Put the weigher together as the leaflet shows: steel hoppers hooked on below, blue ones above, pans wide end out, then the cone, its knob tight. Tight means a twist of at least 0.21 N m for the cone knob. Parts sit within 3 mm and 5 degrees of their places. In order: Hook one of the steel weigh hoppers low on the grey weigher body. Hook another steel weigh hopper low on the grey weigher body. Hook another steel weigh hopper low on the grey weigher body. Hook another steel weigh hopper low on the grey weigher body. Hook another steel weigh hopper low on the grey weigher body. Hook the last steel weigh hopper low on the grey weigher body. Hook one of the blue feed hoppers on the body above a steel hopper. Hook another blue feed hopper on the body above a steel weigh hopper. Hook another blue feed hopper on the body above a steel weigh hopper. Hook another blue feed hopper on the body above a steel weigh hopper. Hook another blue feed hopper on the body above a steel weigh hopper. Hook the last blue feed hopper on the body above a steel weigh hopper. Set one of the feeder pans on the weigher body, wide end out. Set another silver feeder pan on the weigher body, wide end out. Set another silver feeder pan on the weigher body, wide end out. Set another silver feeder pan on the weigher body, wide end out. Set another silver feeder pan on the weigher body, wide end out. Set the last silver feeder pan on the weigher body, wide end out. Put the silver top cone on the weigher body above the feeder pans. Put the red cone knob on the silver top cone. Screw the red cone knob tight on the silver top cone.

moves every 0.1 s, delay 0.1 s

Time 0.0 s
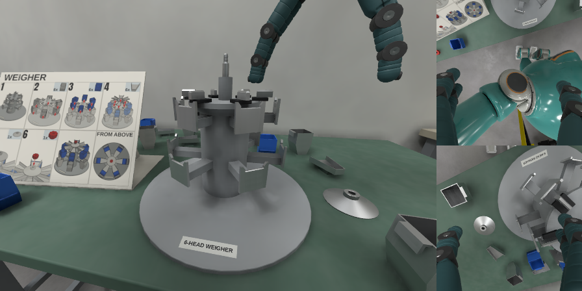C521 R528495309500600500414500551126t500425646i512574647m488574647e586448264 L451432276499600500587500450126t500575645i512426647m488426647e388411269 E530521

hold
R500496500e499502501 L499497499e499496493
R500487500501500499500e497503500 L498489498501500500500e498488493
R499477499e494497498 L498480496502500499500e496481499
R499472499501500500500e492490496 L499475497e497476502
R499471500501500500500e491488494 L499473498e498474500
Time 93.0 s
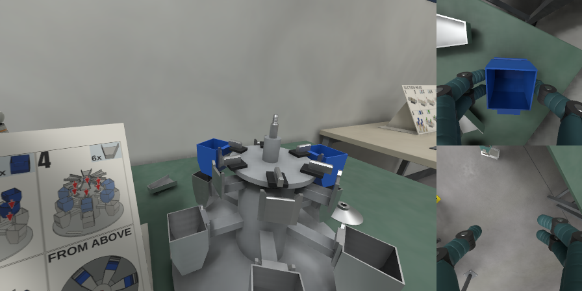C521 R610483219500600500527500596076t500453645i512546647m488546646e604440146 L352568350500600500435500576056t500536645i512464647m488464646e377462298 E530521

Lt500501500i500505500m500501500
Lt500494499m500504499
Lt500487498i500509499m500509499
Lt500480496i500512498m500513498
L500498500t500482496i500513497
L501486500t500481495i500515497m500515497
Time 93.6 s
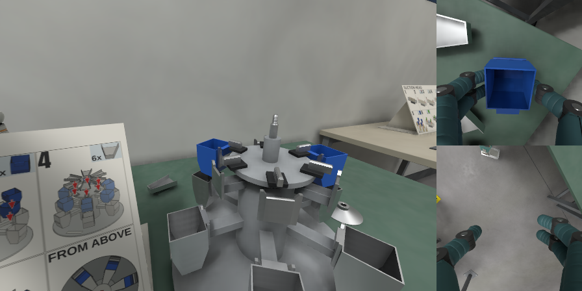C521 R610483219500600500527500596076t500453645i512546647m488546646e604440146 L351567350500600500435500576051t500534645i512466647m488466646e377461298 E530521

L502473500500502500500
L505463498500507500500
L510459496499513500500
L516455495499518500500
L523453493500521500500
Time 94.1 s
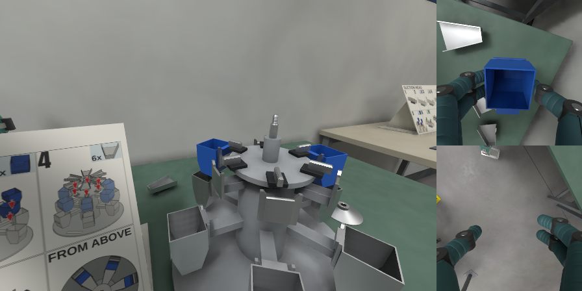C521 R610483219500600500527500596076t500453645i512546647m488546646e604440146 L356547348499600500450500587051t500533645i512466647m488466646e371450286 E530521

L530452491500525499500
L536451489499529499500
L542453488499532500500
L546456486499533500500
L549459485499535500500
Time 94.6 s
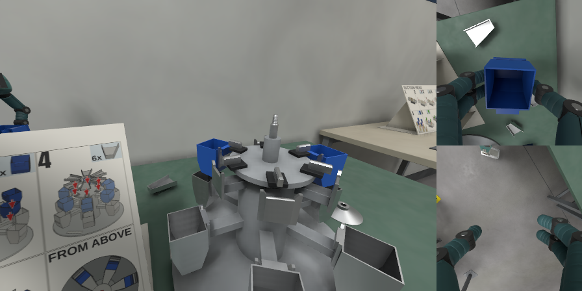C521 R610484219500600500527500596076t500453645i512546647m488546646e605440147 L376521342499600501503499600051t500533645i512466647m488466646e365444270 E530521

L551461485499537499500
L552464484499538499500e498502496
L554467484499539499500e500504502
L556470483499540499500e502503509
L559473482499541499500
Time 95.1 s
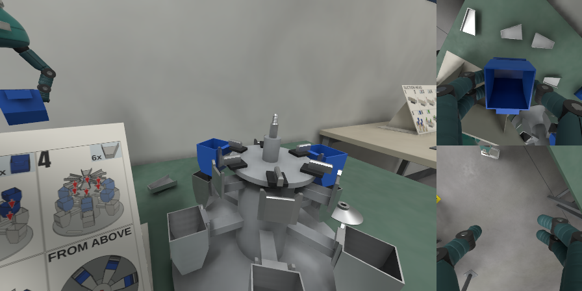C521 R610483219500600500527501596076t500453645i512546647m488546646e605440147 L404501332499600502569499572051t500533645i512466647m488466646e365443268 E530521

L559476482499541499500
L560481481499542500500
L560484482499541499500
L561487481499541499500
L560491481499541499500
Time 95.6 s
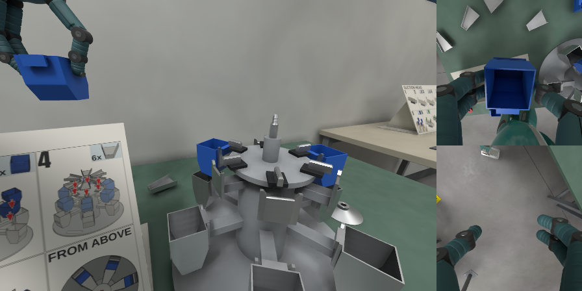C521 R610483219500600500527500596076t500453645i512546647m488546646e605440147 L436491322500600502600500501051t500533645i512466647m488466646e372443284 E530521

L561494480499542499500
L561497480500541499500
L562500480500541499500e546497542
L563502480500541499500e552495540
L562504480500540499500e556498536
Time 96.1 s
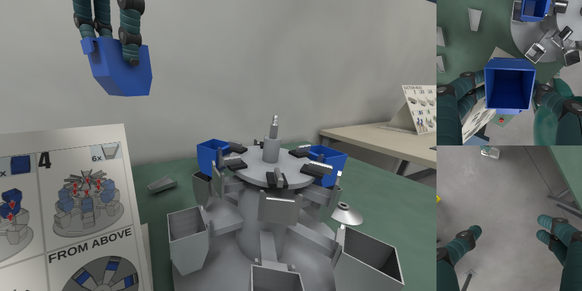C521 R610483219500600500527500596076t500453645i512546647m488546646e604440146 L470490310502600501571500429051t500533645i512466647m488466646e395442307 E530521

L562507480499539500500e562503534
L561505481500538499500e564502526
L561508481500537499500e566504520
L561508481500535499500e567507514
L561508481500534499500e567508507
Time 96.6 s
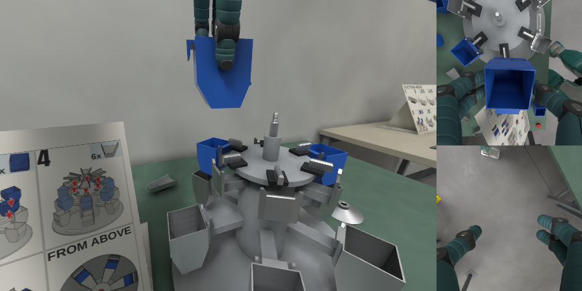C521 R610483219500600500527500596076t500453645i512546647m488546646e604440147 L504493300502600499506499400051t500533645i512466647m488466646e432443321 E530521

L560510483500532499500e564509501
L556511486500529499500e559509496
L552513488500526499500
L546518492500522499500
L539523495500519499500
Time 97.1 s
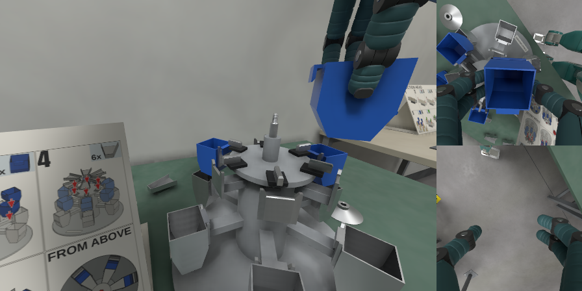C521 R610483219500600500527500596076t500453645i512546647m488546646e604440147 L534500292501600497454498411051t500533645i512466647m488466646e463449319 E530521

L529529498500516499500
L519533499501514499500
L511534500501509499500
L506532500500504500500
L503528500
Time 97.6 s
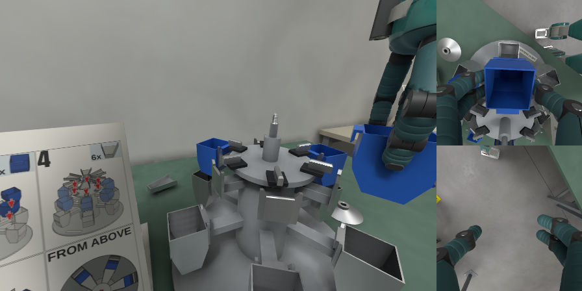C521 R610483219500600500527500596076t500453645i512546647m488546646e604440147 L544517291500600497436498423051t500533645i512466647m488466646e473460317 E530521

L501523500
L500514500
hold
hold
L497503502
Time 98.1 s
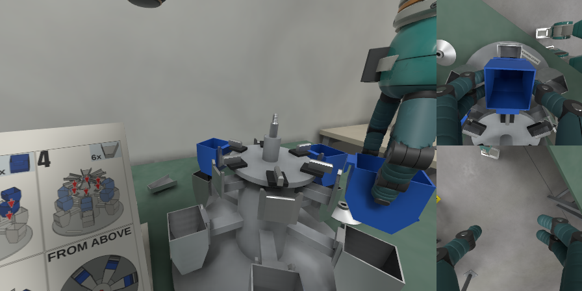C521 R610483219500600500527500596076t500453645i512546647m488546646e604440146 L544523291501600497436498423051t500533645i512466647m488466646e473463317 E530521

L494506504500499500500
L495507503
L498508501
L500508500
L500509500
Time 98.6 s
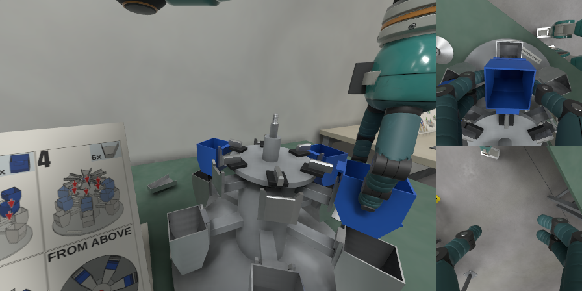C521 R610483219500600500527500596076t500453645i512546647m488546646e604440147 L543527292501600497437498423051t500533645i512466647m488466646e472466318 E530521

L500509500
L500509500
L500507500
L500505500
L500503500
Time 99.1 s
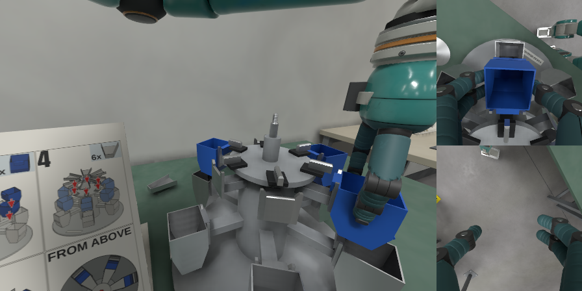C521 R610483219500600500527500596076t500453645i512546647m488546646e604440147 L543532292501600497437498423051t500533645i512466647m488466646e472468318 E530521

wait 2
L499500500t500491498i500508499m500508499
Lt500501500i500501500m500501500
Lt500502500i500499500m500499500
L500500500t500502500i500497500m500497500
Lt500503500i500496500m500496500
Lt500508500i500492500m500492500
Lt500511500i500491500m500491500
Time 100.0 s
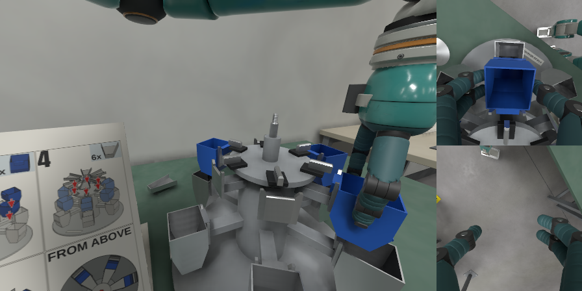C521 R610483219500600500527500596076t500453645i512546647m488546646e604440147 L543532292501600497437498423058t500537645i512462647m488462646e472468318 E530521

L500497500
L500486500
L500473500500498500500
L499464502500491500500
L498461505500483500500
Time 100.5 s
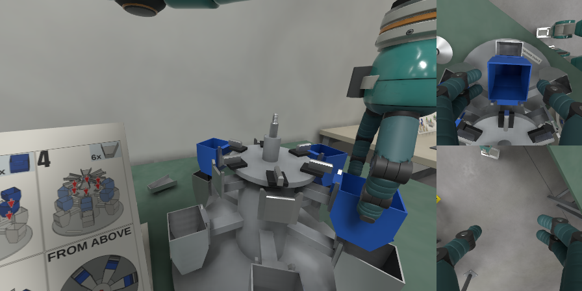C521 R610483219500600500527500596076t500453645i512546647m488546646e604440146 L543524292501600497439498421076t500547645i512455647m488454646e471462318 E530521

L496465510501472500500e493475500
L493471515501463501500
L491476518500460501500
L490481520500460500500
L490483520500459500500
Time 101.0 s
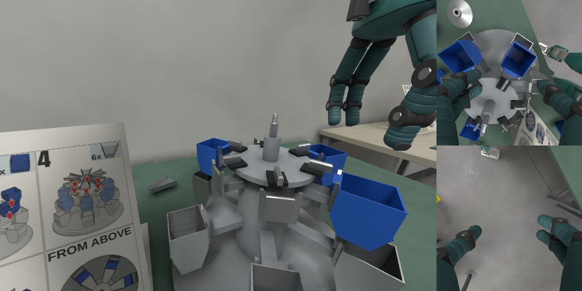C521 R610483219500600500527500596076t500453645i512546647m488546646e604440147 L539507299501600499495499400076t500547645i512454647m488454646e465452319 E530521

L490483520500459501500
L489482521500459501500
L488481523501460501500
L488479525501467501500e487484499
L488480524500475500500
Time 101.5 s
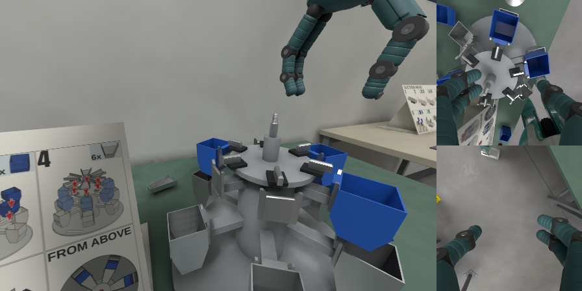C521 R610483219500600500527500596076t500453645i512546647m488546646e604440147 L533497311500600500566500425076t500547645i512454647m488454646e458445319 E530521

L492488515500486500500
hold
hold
L501500500
hold
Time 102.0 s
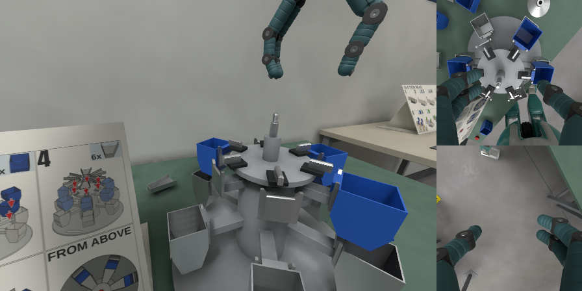C521 R610483219500600500527500596076t500453645i512546647m488546646e604440147 L530493316500600500578500437076t500547645i512454647m488454646e456443319 E530521

B500499503
B500496508
B500493514
B500490520
B500487526
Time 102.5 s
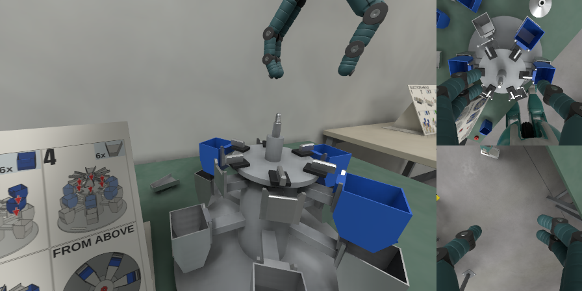C521 R610483219500600500527500596076t500453645i512546647m488546646e606440147 L530492316500600500578500437076t500547645i512454647m488454646e456443318 E530521

B501485532
B501482537
B501480542
B501477548
B501475552
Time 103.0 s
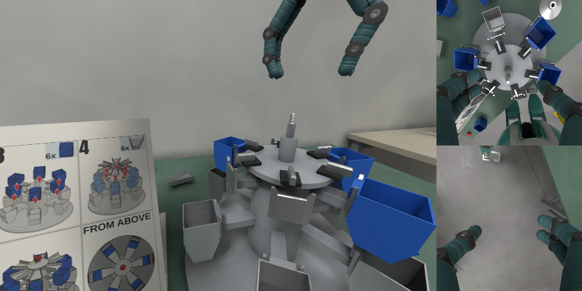C521 R610483219500600500527500596076t500453645i512546647m488546646e607440148 L530493316500600500578500437076t500547645i512454647m488454646e455443318 E530521

B501473556
B501472560
B501469565
B502467568
B502466570
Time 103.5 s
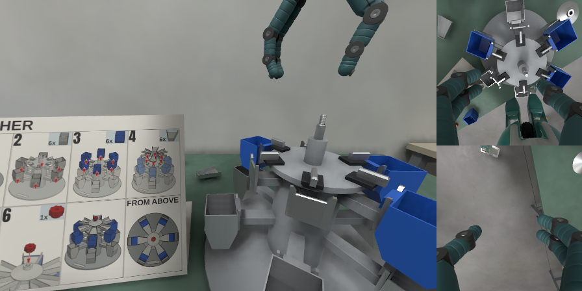C521 R610483219500600500527500596076t500453645i512546647m488546646e608440149 L530493316500600500578500437076t500547645i512454647m488454646e455443317 E530521

B502465574
B503464576
B503463578
B503461581
L501500500 B502461581
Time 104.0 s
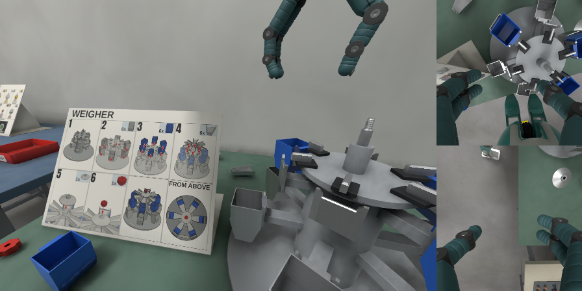C521 R610483219500600500527500596076t500453645i512546647m488546646e608440149 L530493316500600500578500437076t500547645i512454647m488454646e455443317 E530521

B502461581
B503461582
B503461581
B503461581
B503461581
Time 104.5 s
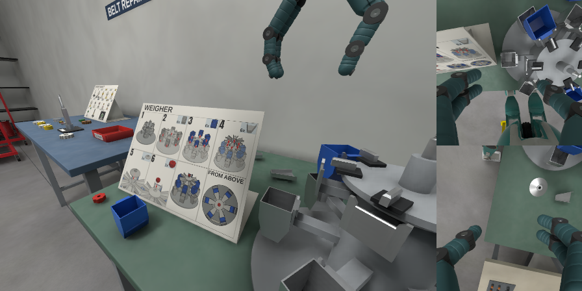C521 R610483219500600500527500596076t500453645i512546647m488546646e608440149 L530492316500600500578500437076t500547645i512454647m488454646e455443317 E530521

B503462579
B502463578
B502465575
B502466572
B502467569
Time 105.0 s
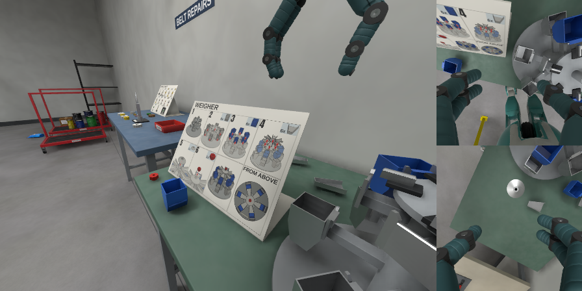C521 R610483219500600500527500596076t500453645i512546647m488546646e608440149 L530492316500600500578500437076t500547645i512454647m488454646e455443317 E530521

B502469565
B502470562
B501472559
B501475553
B501477549
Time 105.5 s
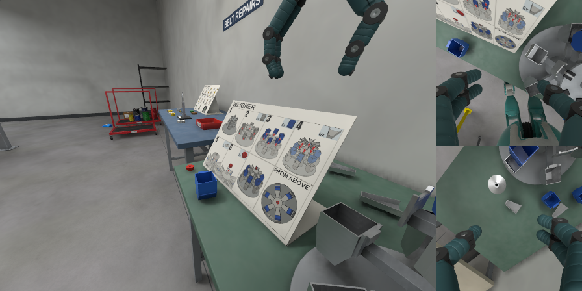C521 R610483219500600500527500596076t500453645i512546647m488546646e607440148 L530492316500600500578500437076t500547645i512454647m488454646e455443318 E530521

B501479544
B500481539
B500484533
B500486528
B500489522
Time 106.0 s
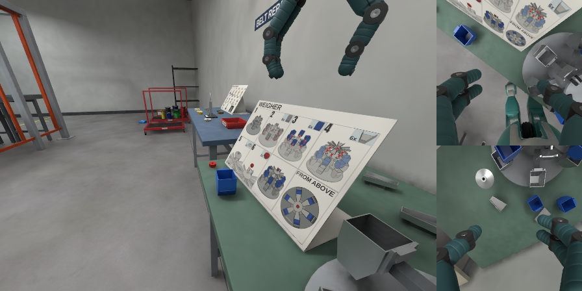C521 R610483219500600500527500596076t500453645i512546647m488546646e605440148 L530492316500600500578500437076t500547645i512454647m488454646e456443318 E530521

B500492517
B500495511
hold
hold
hold
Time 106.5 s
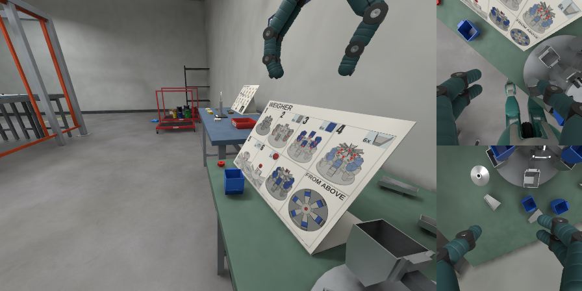C521 R610483219500600500527500596076t500453645i512546647m488546646e604440147 L530492316500600500578500437076t500547645i512454647m488454646e456443319 E530521

hold
hold
hold
E487501
E460504
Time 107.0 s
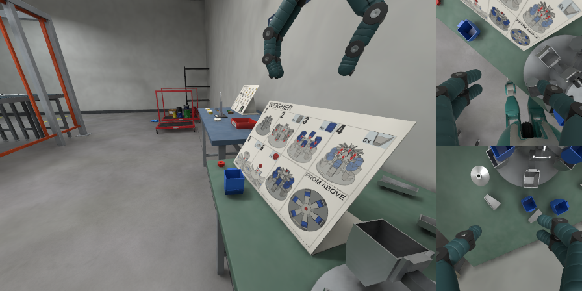C521 R610483219500600500527500596076t500453645i512546647m488546646e605440147 L530492316500600500578500437076t500547645i512454647m488454646e456443319 E530521

E426507
E396510
E377512
E374513
E387512
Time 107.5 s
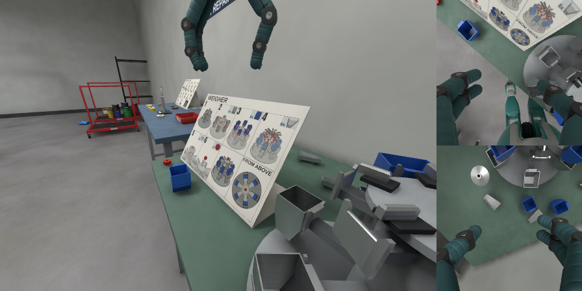C523 R602482271500600500481500598076t500453645i512546647m488546646e630439204 L488492322500600500598500479076t500547645i512454647m488454646e420442291 E503524

E416509
E451505
hold
hold
hold
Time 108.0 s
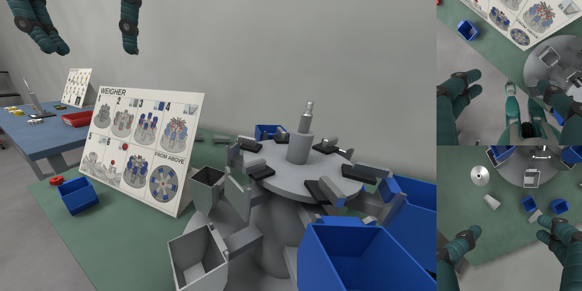C526 R581481306500600500447500585076t500453645i512546647m488546646e631438253 L455491313500600500599500515076t500547645i512454647m488454646e403441260 E482526

hold
hold
hold
L491510502500493500500
L483520503500484500500
L479525504500473500500
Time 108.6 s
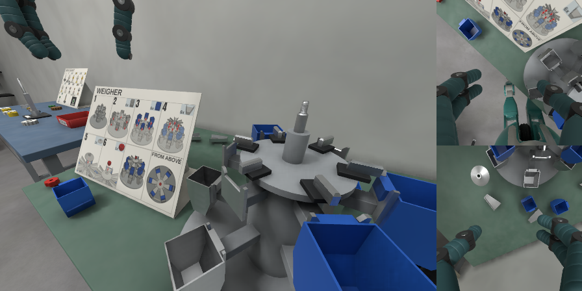C526 R580481306500600500447500585076t500453645i512546647m488546646e630438254 L451495313500600500596500527076t500547645i512454647m488454646e401443258 E482526

L480524504500465500500
L481523504500461500500
L483521504501461500500
L484520503501461500500
L484519503500461500500
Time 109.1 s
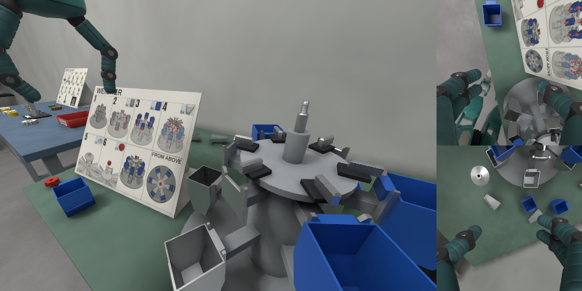C526 R580481306500600500447500585076t500453645i512546647m488546646e630438254 L442507316500600500555500583076t500547645i512454647m488454646e396448256 E482526

L484518503500460500500e495503497
L485517503501460500500e495502497
L486516503501461500500e496504497
L486517503500461500500e496505498
L487517503501461500500e497504498
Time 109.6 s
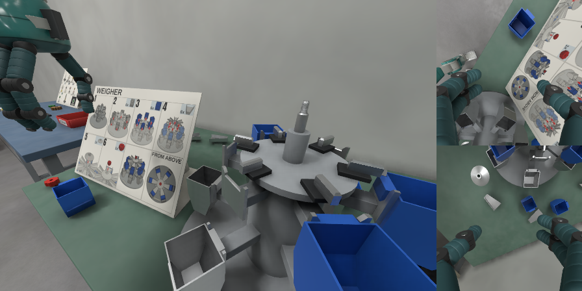C526 R580481306500600500447500585076t500453645i512546647m488546646e631438254 L433517317500600500483500599076t500547645i512454647m488454646e394450255 E482526

L487518503500460500500
L486514504501460500500
L486519502500460500500
L486517502501461500500
L486516503501461500500
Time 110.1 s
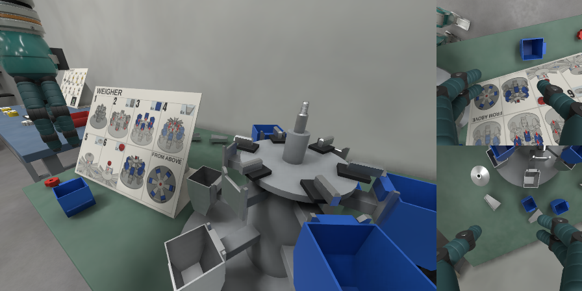C526 R580482306500600500447500585076t500453645i512546647m488546646e631438254 L426526319500600500420500560076t500547645i512454647m488454646e392454254 E482526

L487517503500460500500
L487518503500461500500
L486519503501461500500
L485519503501461500500e499505500
L485520504501461500500
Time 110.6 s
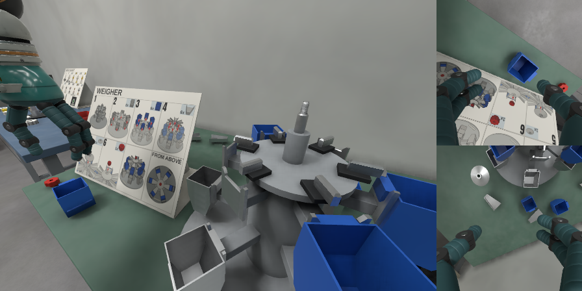C526 R580481306500600500447500585076t500453645i512546647m488546646e631438254 L418537321500600500401500489076t500547645i512454647m488454646e391458254 E482526

L485521504501460500500
L484524503500461500500
L484525503500464500500
L488526502501472500500
L492524501501481500500
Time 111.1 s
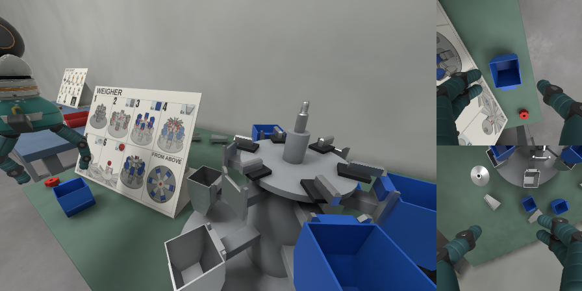C526 R580481306500600500447500585076t500453645i512546647m488546646e631438254 L410550323500600500430500429076t500547645i512454647m488454646e392465255 E482526

L496514501500491500500
L499505500500497500500
hold
hold
L503510503501498500500t500495500i500504500m500504500
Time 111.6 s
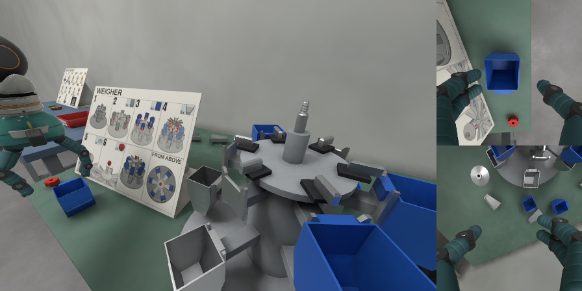C526 R580481306500600500447500585076t500453645i512546647m488546646e631438254 L409554323500600500436500423076t500547645i512454647m488454646e392467256 E482526

L505521505501497500500m500505500
L504527504500498500500t500495500i500505500m500505500
L502525502t500495500i500505500m500505500
L501515500t500495500i500505500m500505500
L500504501t500495500i500505500m500505500
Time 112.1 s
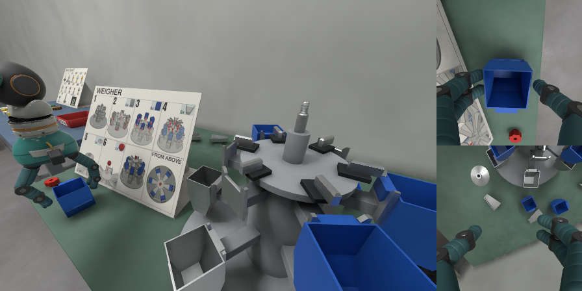C526 R580481306500600500447500585076t500453645i512546647m488546646e631438254 L411565324500600500439500421062t500540645i512461647m488461646e396475258 E482526

L500500501t500495500i500505500m500505500
Lt500495500i500505500m500505500
L501500501t500495500i500505500m500505500
L501500501t500500501i500501500m500501500
Lt500493499i500505499m500504499
